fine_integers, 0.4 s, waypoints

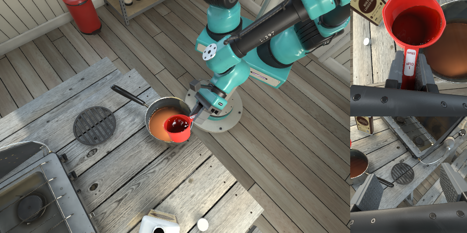R 518 -422 467, 86 28 -42, 47 -76 45, 94. L 584 -32 196, 79 -14 -60, -51 -68 -52, 19. Camera 819 -7 755, -33 -15 -93, -50 86 4
51834,-42191,46657,23414,10376,16217,9400,58429,-3205,19574,-23634,11173,-12681,1940

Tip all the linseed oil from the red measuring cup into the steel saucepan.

51832,-42180,46666,23412,10380,16221,9400,58230,-3691,19823,-20871,11589,-12284,36
